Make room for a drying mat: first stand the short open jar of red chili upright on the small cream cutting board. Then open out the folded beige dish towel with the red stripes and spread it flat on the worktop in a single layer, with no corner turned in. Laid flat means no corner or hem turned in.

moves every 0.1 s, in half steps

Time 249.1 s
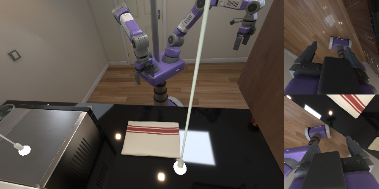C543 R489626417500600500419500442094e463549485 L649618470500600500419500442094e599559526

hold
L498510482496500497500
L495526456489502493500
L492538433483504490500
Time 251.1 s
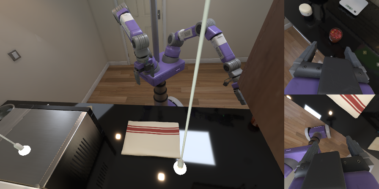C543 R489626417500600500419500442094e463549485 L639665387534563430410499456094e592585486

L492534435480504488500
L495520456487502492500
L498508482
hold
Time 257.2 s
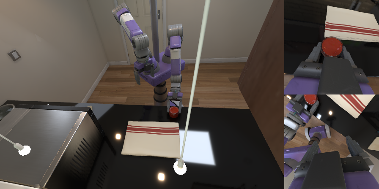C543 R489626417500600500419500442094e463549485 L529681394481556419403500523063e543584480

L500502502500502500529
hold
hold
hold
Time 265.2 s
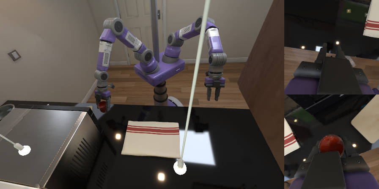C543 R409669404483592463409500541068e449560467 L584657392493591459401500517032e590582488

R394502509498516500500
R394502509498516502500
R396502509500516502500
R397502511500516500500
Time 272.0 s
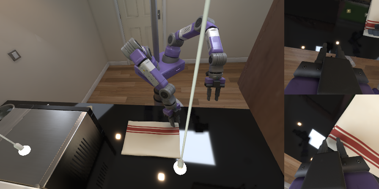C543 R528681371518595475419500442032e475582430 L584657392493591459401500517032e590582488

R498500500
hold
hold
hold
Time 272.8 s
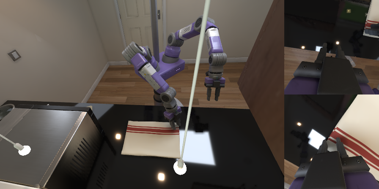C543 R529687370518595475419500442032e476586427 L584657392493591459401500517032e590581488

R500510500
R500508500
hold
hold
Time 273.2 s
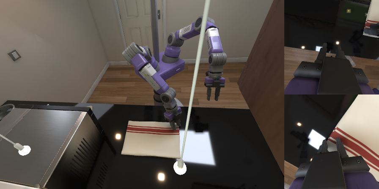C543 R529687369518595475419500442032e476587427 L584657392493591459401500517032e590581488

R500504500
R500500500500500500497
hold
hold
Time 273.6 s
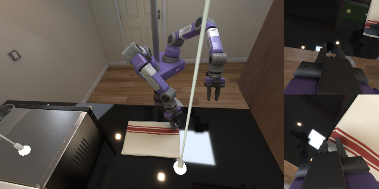C543 R529687370518595475419500442029e476586427 L584657392493591459401500517032e590582488

R500502500500500500497
hold
R498500498500500500497
hold
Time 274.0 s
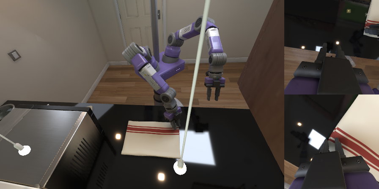C543 R529687370518595475419500442023e476587427 L584657392493591459401500517032e590581488

R500502500500500500497
R500502500
R500502500500500500497
hold
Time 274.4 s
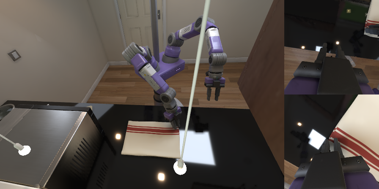C543 R529687370518595475419500442017e476587427 L584657392493591459401500517032e590581488

R500500498500500500497
hold
R500502500498500500497
R500502500
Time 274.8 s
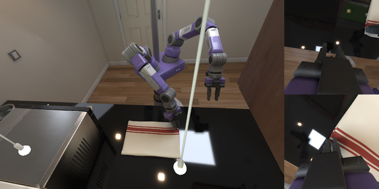C543 R529687370518595475419500442012e476586427 L584657392493591459401500517032e590582488

R500500500500500500497
hold
R500502500500500500497
hold
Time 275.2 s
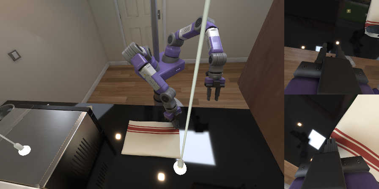C543 R529687370518595475419500442002e476586427 L584657392493591459401500517032e590582488

hold
hold
hold
R487486496498504498500 L475512491498500500500
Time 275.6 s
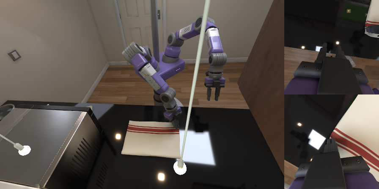C543 R529687370518595475419500442002e476586427 L584657392493591459401500517032e590581488

R475468491495508493500 L447524482496500500500
R466454488495512489500 L427530479494500501500
R462448487493512489500 L418532476494500501500
R462448487493512489500 L416536474494500501500
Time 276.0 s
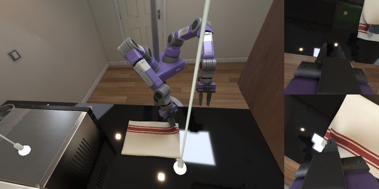C543 R522678367522592469414503448002e470580432 L570664388492589455401500517032e582583483

R462452483492514487500 L416536474494500501500
R459460479492514485500 L416534474
R457468475494514485500 L414532474498500500500
R458478471494516483500 L414532474
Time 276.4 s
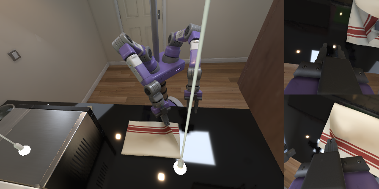C543 R513669363528588461410510457002e462576438 L551671382492588453401500517032e570589477

R458484469494518483500 L414530472498500500500
R456486469496518482500 L416530472
R456486469496518482500 L418528474
R460490473496516484500 L427524479
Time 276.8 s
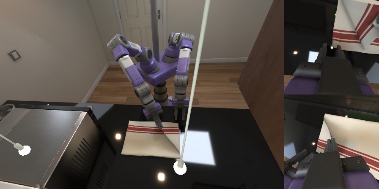C543 R503665356534582453407521470002e455578440 L532678376492588453401500517032e556599471

R469492478497512488500 L443518483
R484494488497508492500 L470510490
R496498497 L492504497
hold
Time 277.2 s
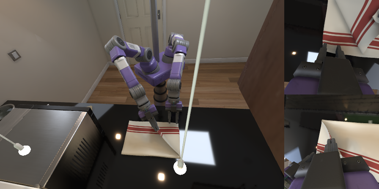C543 R499664353536579450407526475002e451579441 L524681374492588452401500517032e550605470

hold
hold
hold
R504500501 L500500500
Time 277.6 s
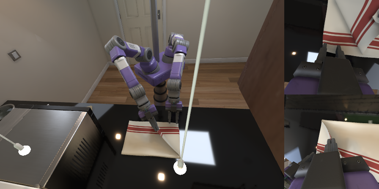C543 R499664353536579450407526475002e451579441 L524681374492588452401500517032e550605470

hold
hold
hold
hold
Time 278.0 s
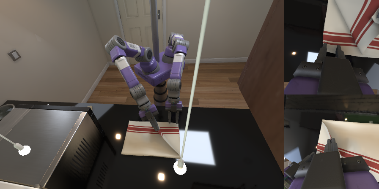C543 R499664353536579450407526475002e451579441 L524681374492587452401500517032e550605470

hold
hold
L497518492
L496534486
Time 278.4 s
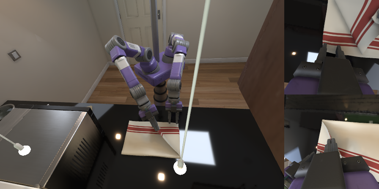C543 R499664353536579450407526475002e451579441 L524682373492587452401500517032e550607469

L497534490
L499520494
L500510498
hold
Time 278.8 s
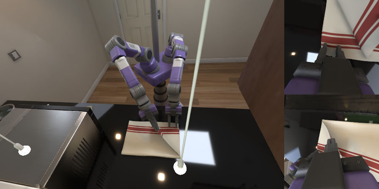C543 R499664353536579450407526475002e451579441 L524687372492587452401500517032e548613468

hold
hold
L500502500
L500500500500500500497
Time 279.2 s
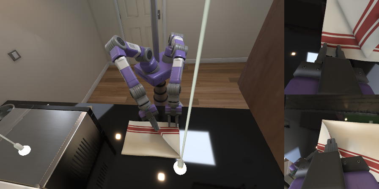C543 R499664353536579450407526475002e451579441 L524687372492587452401500517032e548613468

hold
hold
hold
L500500500500500500497
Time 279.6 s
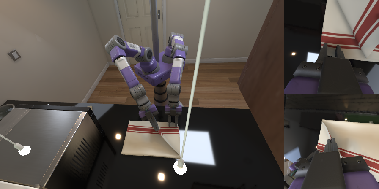C543 R499664353536579450407526475002e451579441 L524687372492587452401500517029e548612468

hold
L500500500500500500497
hold
L500502500500500500497
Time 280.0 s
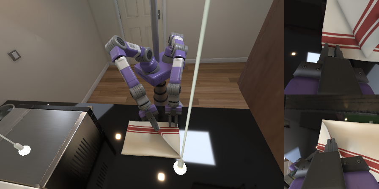C543 R499664353536579450407526475002e451579441 L524687372492587452401500517023e548612468

hold
L500500500500500502497
hold
L500502500500500500497
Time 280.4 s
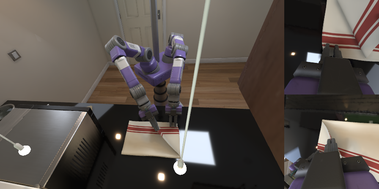C543 R499664353536579450407526475002e451579441 L524687372491587452401500517017e549612468

hold
L500500500500500500497
hold
L500500500500500500497
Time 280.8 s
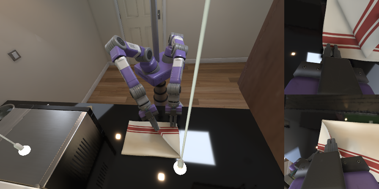C543 R499664353536579450407526475002e451579441 L524687372492587452401500517012e549612468

hold
L500500500500500500497
hold
hold
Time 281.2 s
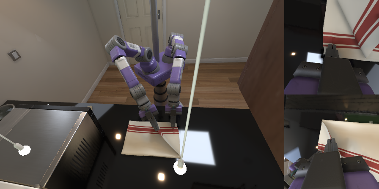C543 R499664353536579450407526475002e451579441 L524687372492587452401500517002e549612468

hold
hold
R483480506499508492500 L506474501496500500500
R464458515498516482500 L513444504492500501500
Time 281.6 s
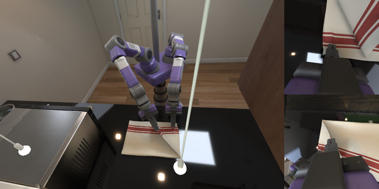C543 R498663354536578449407528477002e450578443 L524685372492587451401500517002e549610469

R450442520497522478500 L517420508488500501500
R446436523497524474500 L521414509488500501500
R446432521497524472500 L525410507488500501500
R446430521499524472500 L525406507486500504500
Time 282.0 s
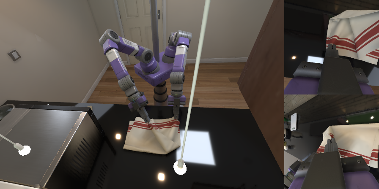C543 R487649358540569440411545492002e440573456 L529666373491582443401500517002e554592474

R448424521499522472500 L527400509486500504500
R450420520497522472500e456500570 L533398508486500502500
R452420518497520472500e460502567 L535398508484500502500
R456424516499518472500 L533404508484500502500
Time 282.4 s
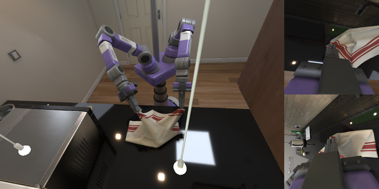C543 R475632363543559432422562506002e432572471 L536644375489574434401500517002e561577483

R469442512499512478500 L527428505488500501500
R481464506499508488500 L516456502494500501500
R488474503499506492500 L512468500496500502500
R491476505501504490500e474524517 L512468500496500502500
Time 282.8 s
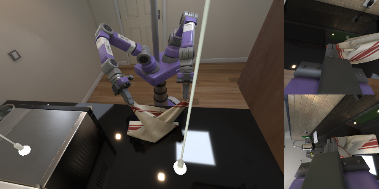C543 R470622365544554428430571511002e430571478 L540632376488570429401500517002e565571488

R489474505499504490500e452552516 L512468502496500500500
R482474504499506492500e453554514 L510468503494500501500
R477460507499508488500e454560518 L516448502490500501500
R467436512498514480500e448574523 L533420504488500501500
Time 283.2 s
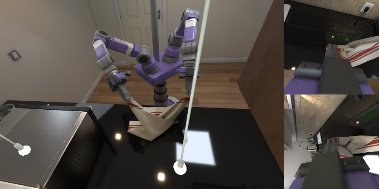C543 R467615367545550426437576513002e420583482 L543623376487566426401500517002e567568491

R456420518497518474500e455574524 L541402509484500502500
R452416518499518472500e468560518 L546398510482500502500
R452418518499516474500e478548515 L548402510480500504500
R454418518497514474500e483536512 L553404507480500504500
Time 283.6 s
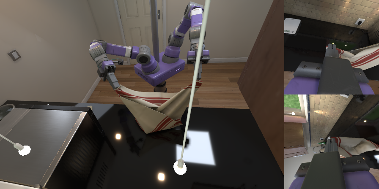C543 R457597371544540419455587519002e412596487 L553601378486555418401500517002e575562500

R452418520495514474500e487528512 L556406509480500504500
R448418521495516474500e493518507 L556404511478500503500
R446418521497516474500e497510504 L558406513476500503500
R448418521497514474500e499504504 L562408510476500505500
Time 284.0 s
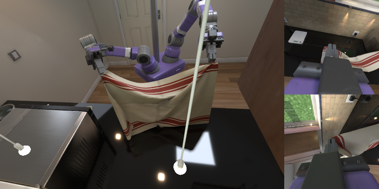C543 R445579375541529413476595521002e410601489 L565580381485541410401500517002e583560508

R454424520495512476500e499502504 L558416509478500505500
R458436517496510480500e500496504 L550428510482500502500
R471458510498508486500e502494502 L531452506488500501500
R488482503 L512480502
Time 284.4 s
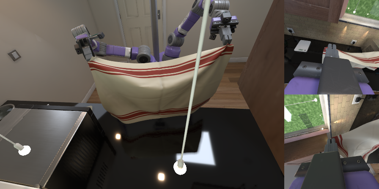C543 R436565379538521410492598520002e410600489 L576565383484528405401500517002e589560512

L502498498498500500500
L500500498
hold
hold
